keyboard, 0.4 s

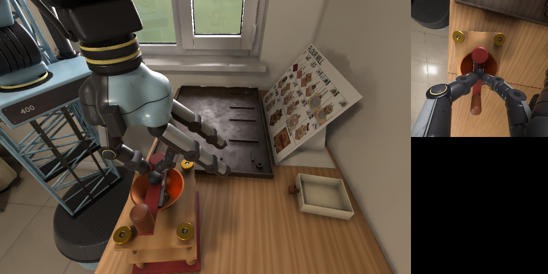R -102 261 228, 2 100 0, 100 -2 4, 7, tips 0 -16 176, 30 124 157, 0 14 178, -30 122 159. Camera 1364, -2 66 75, 100 3 0

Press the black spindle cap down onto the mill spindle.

> f4
